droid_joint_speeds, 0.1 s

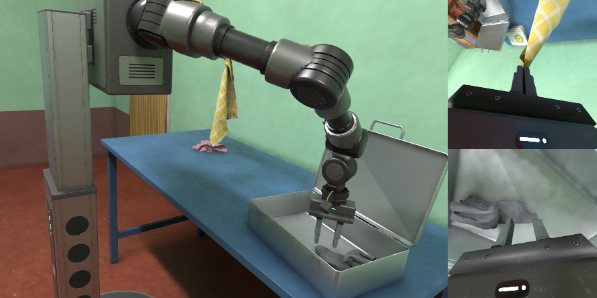R joints 69 60 -112 79 -49 -3 71, 440 -528 56, 0 0 -100, -63 78 0, 37. L joints 102 44 -76 138 -62 -12 151, 474 99 506, 46 -61 -65, 64 73 -24, 2. Torso joints 878. Base. Camera -268 -1038 541, 54 79 -29, 84 -54 8

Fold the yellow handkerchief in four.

[-0.14, -0.07, -0.01, -0.06, 0.16, -0.11, -0.06, 0.66, 0.00, 0.00, 0.00, 0.00, 0.00, 0.00, 0.00, 0.95, 0.000, 0.000, 0.000, 0.00]
